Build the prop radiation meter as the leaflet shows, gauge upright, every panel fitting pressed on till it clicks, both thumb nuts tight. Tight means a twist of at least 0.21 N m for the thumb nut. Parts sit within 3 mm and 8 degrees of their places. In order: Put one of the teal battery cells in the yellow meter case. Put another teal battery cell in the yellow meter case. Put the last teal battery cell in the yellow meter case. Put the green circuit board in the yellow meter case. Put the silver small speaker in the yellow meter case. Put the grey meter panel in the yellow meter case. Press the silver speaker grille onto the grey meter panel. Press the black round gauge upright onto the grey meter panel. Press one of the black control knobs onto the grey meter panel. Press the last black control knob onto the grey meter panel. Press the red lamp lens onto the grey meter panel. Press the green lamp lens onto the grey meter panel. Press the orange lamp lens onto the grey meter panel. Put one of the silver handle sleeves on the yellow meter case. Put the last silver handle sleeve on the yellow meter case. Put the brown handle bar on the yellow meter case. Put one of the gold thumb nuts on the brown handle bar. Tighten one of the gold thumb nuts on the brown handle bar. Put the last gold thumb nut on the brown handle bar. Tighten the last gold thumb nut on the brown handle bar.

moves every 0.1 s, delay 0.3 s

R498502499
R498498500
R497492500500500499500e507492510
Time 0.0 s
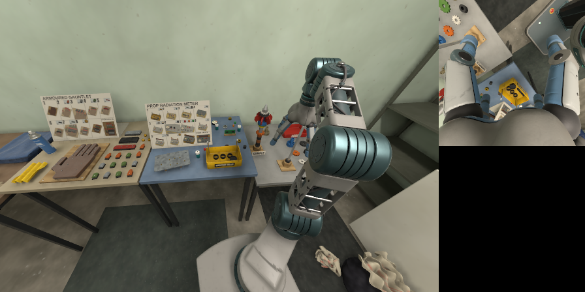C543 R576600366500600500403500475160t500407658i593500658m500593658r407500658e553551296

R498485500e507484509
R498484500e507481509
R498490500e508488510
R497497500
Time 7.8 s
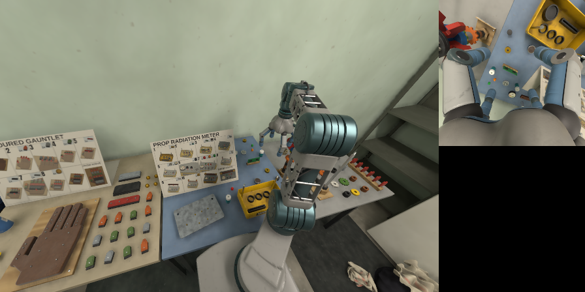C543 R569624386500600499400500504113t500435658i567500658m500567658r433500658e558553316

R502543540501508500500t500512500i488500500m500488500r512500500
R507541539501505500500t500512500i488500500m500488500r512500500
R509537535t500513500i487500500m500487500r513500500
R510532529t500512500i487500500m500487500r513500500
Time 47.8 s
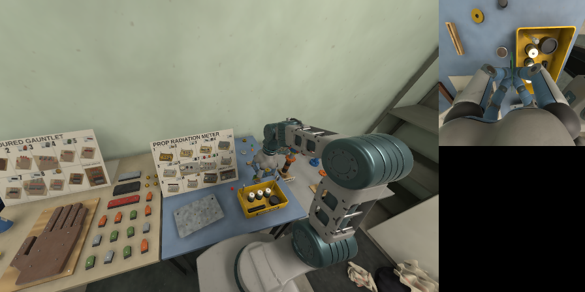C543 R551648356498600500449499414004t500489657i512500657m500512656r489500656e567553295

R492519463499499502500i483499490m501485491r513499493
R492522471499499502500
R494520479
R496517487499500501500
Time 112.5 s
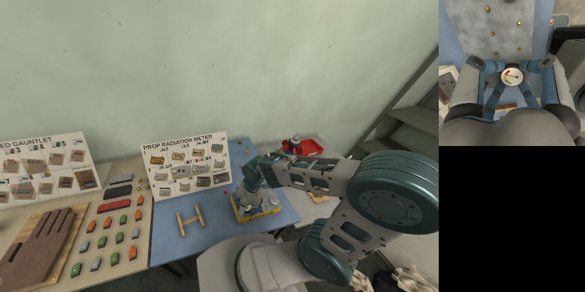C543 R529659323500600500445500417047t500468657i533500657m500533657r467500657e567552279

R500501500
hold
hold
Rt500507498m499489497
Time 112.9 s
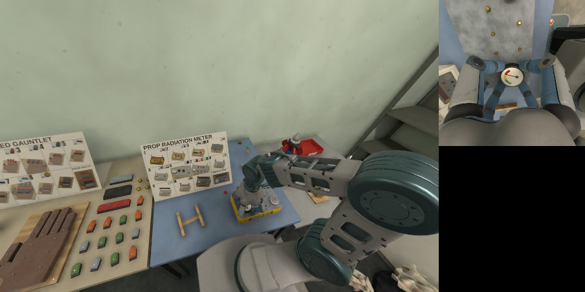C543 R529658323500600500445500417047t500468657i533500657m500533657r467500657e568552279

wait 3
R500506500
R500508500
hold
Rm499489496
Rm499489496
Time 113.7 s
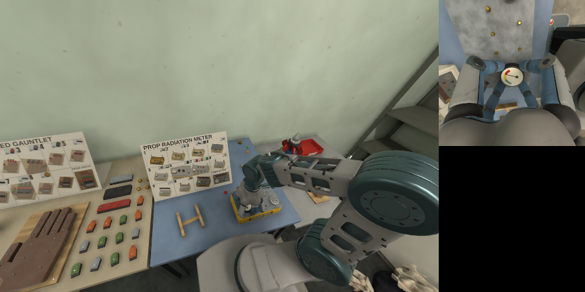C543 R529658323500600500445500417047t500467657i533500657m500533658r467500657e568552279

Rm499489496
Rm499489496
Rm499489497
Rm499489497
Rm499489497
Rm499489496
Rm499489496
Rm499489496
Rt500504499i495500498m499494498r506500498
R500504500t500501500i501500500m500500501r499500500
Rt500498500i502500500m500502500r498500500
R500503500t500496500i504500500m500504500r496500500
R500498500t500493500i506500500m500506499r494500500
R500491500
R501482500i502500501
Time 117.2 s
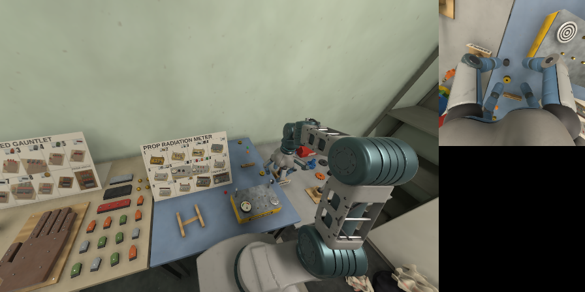C543 R573653363500600500401500517062t500459658i541500658m500541657r460500658e572556298

hold
R500507501500501500500
hold
R500505500
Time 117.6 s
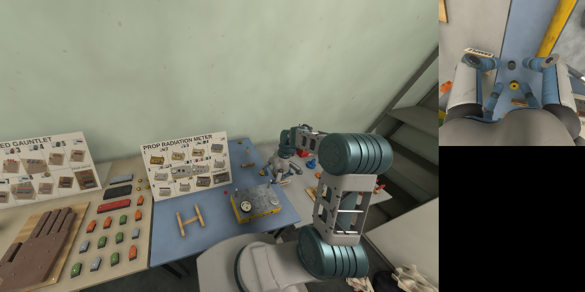C543 R575663367500600500403500526062t500459658i541500658m500541657r460500658e573560306

hold
hold
hold
R499510500t500513500i487500500m500488500r512500500
R499516499
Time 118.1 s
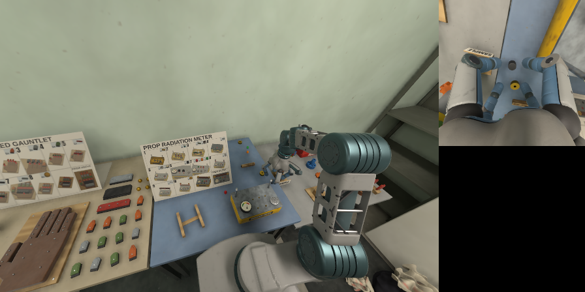C543 R575663367500600500404500527062t500459658i541500658m500541657r460500658e573560306

R499522499t500505500i495500500m500495500r505500500
R500524499t500504498i493500498m500493498r507500498
R500523500t500502500i497500500m500497500r503500500
R500521501t500505499i494500498m500495499r505500499
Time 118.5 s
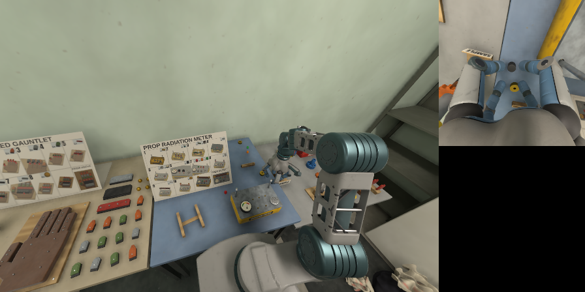C543 R575666367500600500404500527042t500470658i531500658m500531658r469500658e573561307

R500518500t500506498i492500497m500493497r508500497
R500514500t500500501i501500500m500500501r500500501
Rt500498501i503500501r498500501
R500506500i504500502m500503502
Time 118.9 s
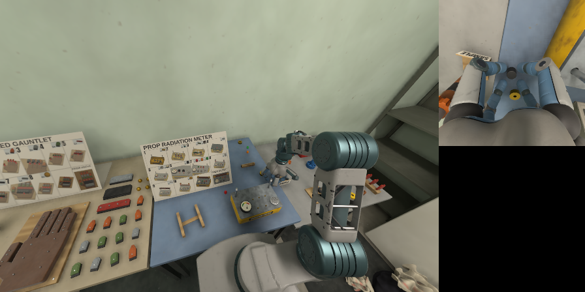C543 R575674367500600500404500527035t500474657i526500657m500527657r473500657e573563311

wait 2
Rt500505500i495500500m500495500r504500500
hold
Rt500505500i495500500m500495500r505500500
Rt500505500i495500500m500495500r505500500
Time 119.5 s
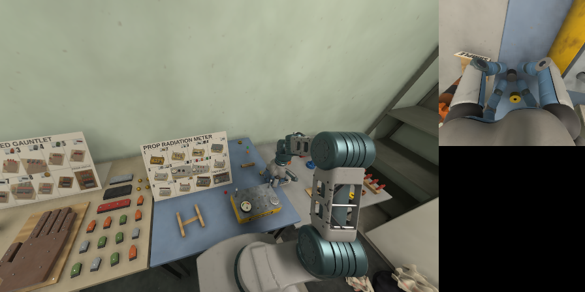C543 R575676367500600500404500527036t500473657i528500657m500527658r473500657e573564312

Rt500505500i495500500m500495500r505500500
Rt500505500i495500500m500495500r505500500
Rt500505500i495500500m500494500r505500500
Rt500501499i499500499m500498499r501500499
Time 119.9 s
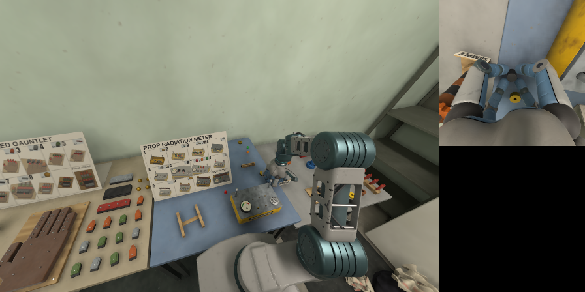C543 R575675367500600500404500527024t500479658i522500657m500522658r478500657e573564312

Rt500504497i494500497m500493496r506500497
Rt500507495i490500494m500488493r510500494
Rt500509496i488500494m500487493r512500494
Rt500508497
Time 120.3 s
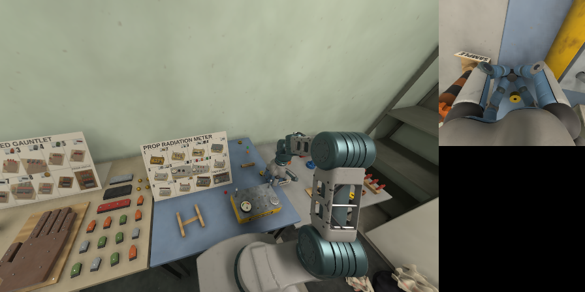C543 R575675367500600500404500527019t500482658i519500658m500519659r481500658e573564312

hold
hold
R500497500
R500488500
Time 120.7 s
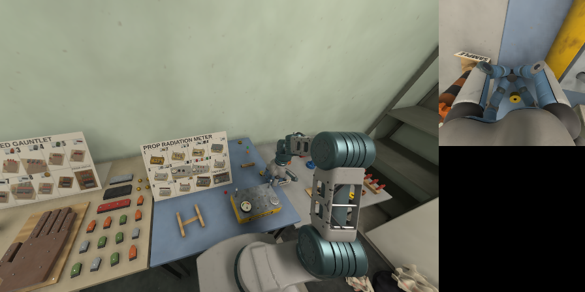C543 R575675367500600500404500527017t500483657i518500657m500518657r482500657e573564312

R501480496
R503475490
R505471481
R506469474
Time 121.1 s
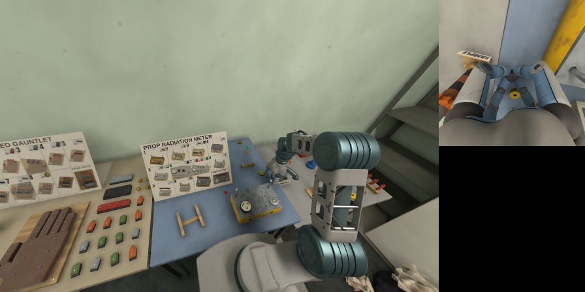C543 R575672367500600500404500527017t500483657i518500657m500518657r482500657e573563310

R507469469
R506471465
R498476462499501500500
R489482460
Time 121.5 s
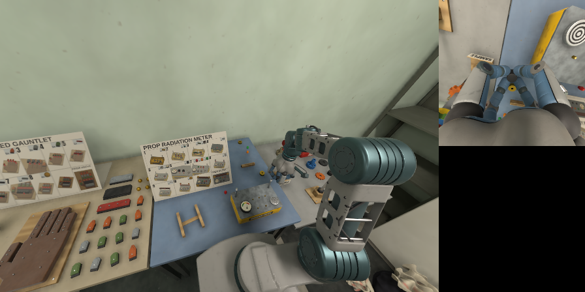C543 R577656358500600501404500527017t500483657i518500657m500518657r482500657e574557298

R477492462499501500500
R467502465499501500500
R463512469499501500500
R464518473
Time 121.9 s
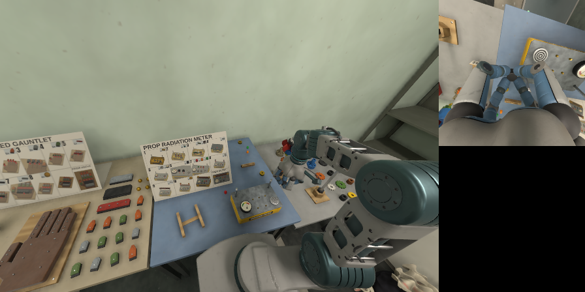C543 R575645342500600501404500528016t500483657i518500657m500518657r482500657e573552278

R470519478499501501500e499499492
R475518483
R481516486
R486514491
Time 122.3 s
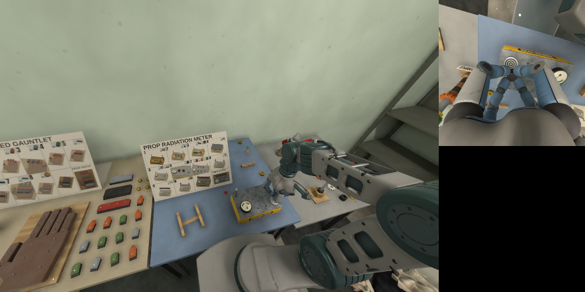C543 R560648330501600501404501529016t500483657i518500657m500518657r482500657e573552267

R493510496
hold
hold
R500505500
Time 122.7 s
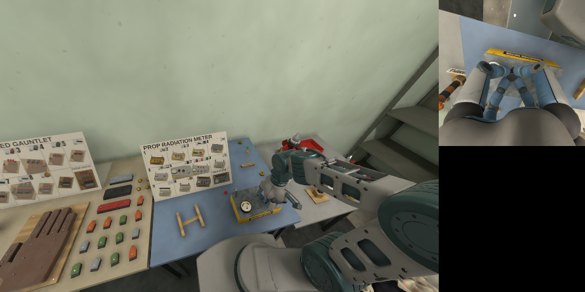C543 R553653325501600500405500530016t500483657i518500657m500518657r482500657e573551266

hold
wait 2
R499509500
R499513501
R499514501
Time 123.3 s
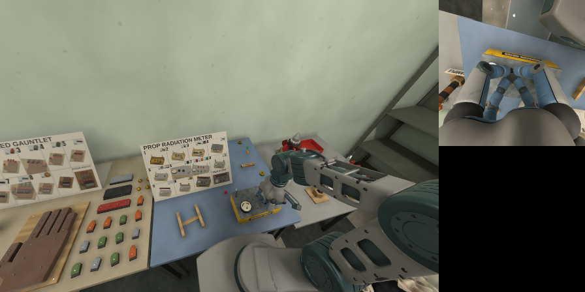C543 R553653324500600500405500530016t500483657i518500657m500518657r482500657e573551266

R500513501
R500512500
R500512500
R499512500
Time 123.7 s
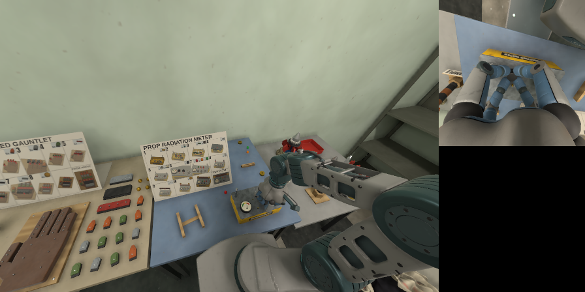C543 R552656325500600500405500530016t500483657i518500657m500518657r482500657e572551268

R499511501
hold
hold
R500506500
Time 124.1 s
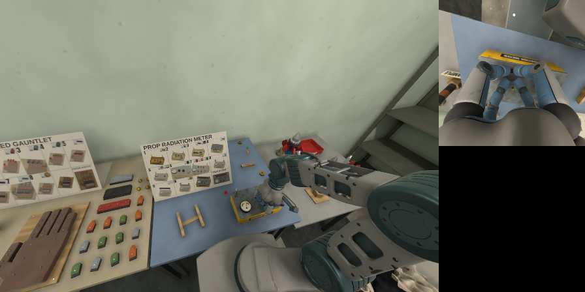C543 R552658325500600500405500530016t500483657i517500657m500518657r482500657e571552270

R500503500
hold
hold
R500504501
hold
